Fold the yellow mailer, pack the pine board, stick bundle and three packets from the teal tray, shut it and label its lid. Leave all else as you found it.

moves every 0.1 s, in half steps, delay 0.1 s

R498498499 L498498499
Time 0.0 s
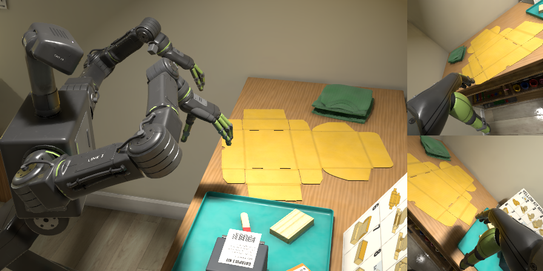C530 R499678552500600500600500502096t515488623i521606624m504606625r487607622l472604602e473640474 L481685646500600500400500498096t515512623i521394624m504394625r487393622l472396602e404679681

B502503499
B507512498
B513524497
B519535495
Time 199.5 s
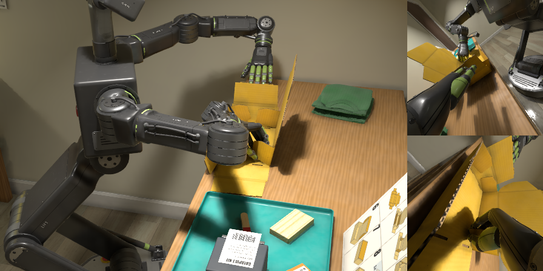C530 R538718591548585478544499590000t519540624i526553625m504550624r488548620l473549609e511656506 L545701683497598483517517597038t569406579i525359599m504348603r483356597l461379588e482655708

Lt489597538i496508507m500517505r504510506l506496496
Lt443602520i497508504m500514501r504508504l507496495
Lt440573502i499504502m500507498l506497496
Lt455537492m500503498r501504501
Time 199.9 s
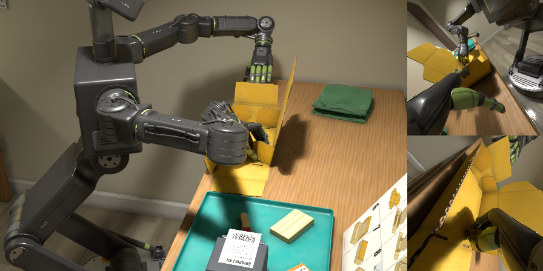C530 R538718591548585478544499590000t519540624i526553625m504550624r488548620l473549609e511656506 L545701683497598483517517597096t535520616i521370607m504368609r487366604l468377586e482655708

Lt481516491m500503499
Lt492507493m500503499
L498498496t497501498i500502502m500503501r500504503l501500500
L496496489494500500500t499497502m500500501
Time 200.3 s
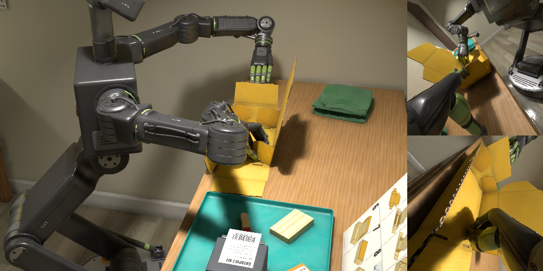C530 R538718591548585478544499590000t519540624i526553625m504550624r488548620l473549609e511656506 L545701683497598482517518597096t515535608i521371608m504372608r488371606l470378587e482655708

L494496482489498501500t500492506i499505503m500501502r500505505l501502502
L491496477486498501500t500486508i499508504m500503502r500504504
L491496471482498503500t500487508i500508504m500504502l500501501e492526509
L489494464478496504500t500488507i500506504m500503502r500503502e491534511
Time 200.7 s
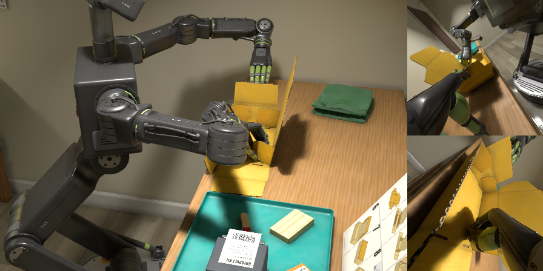C530 R538718591548585478544499590000t519540624i526553625m504550624r488548620l473549609e511656506 L543700678496596472516528595096t515523615i521378612m504376611r488375610l471382591e480658709

L487492460476496503500l500499499e487534512
L487492454476498503500t500493503i500504502m500502501r500502502l501500500e489538509
L489492451476498503500i500503502m500502502r500503502l500501501e493538505
L490494454478500504500t500493503i500505503m500503503r500504503l500502502e496540499
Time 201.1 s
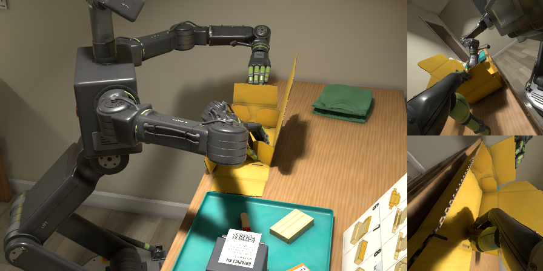C530 R538718591548585478544499590000t519540623i526553625m504550624r488548620l473549609e511656506 L541698667493588453512547587096t515513621i521383615m504380614r488379613l472383592e477666712

L491490458479500503500t500496502m500503503r500504502l500503503e497536497
L491492461482500503500t500493502i500505503m500503502r500504503l500503503e497534497
L492492467485500503500m500502502r500503502l500503503e497532497
L494494474486500501500t500493501i500505503m500503502r500503502l500503502e498526496
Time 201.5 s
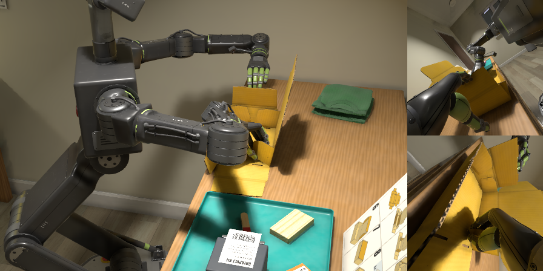C530 R538718591548585478544499590000t519540624i526553625m504550624r488548620l473549609e511656506 L539697658491581442511558580096t515505623i521389618m504385617r488383616l472386595e476674711

L496494478489500501500t500492501i500505503m500503502r500503502l500503502e498520496
Lt500492501i500506503m500503502r500503502l500503502
Lt500493501i500506503m500504503r500504503l500503502
L498498499t500494500i500505502r500504502l500503503
